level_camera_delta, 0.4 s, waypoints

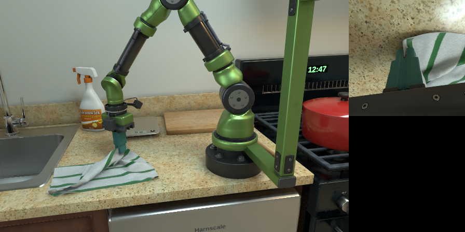R -189 362 787, 0 100 0, 86 0 -51, 2. Camera 394, -1 31 95, 100 4 0

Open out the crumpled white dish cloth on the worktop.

R536463476507532505501
